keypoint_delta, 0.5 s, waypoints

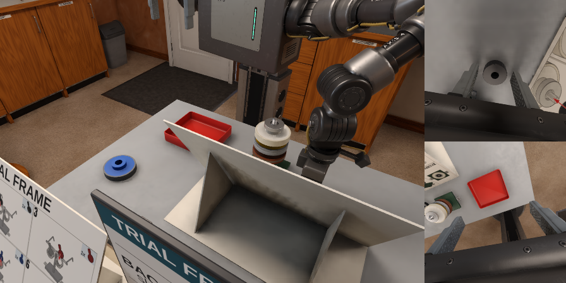R -98 183 698, 0 100 0, -76 0 65, 110. L 251 531 458, 0 100 0, -52 0 -85, 55. Camera 553, 1 63 78, 100 -1 0

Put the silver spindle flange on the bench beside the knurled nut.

R500500500 L498339503466500518532500483
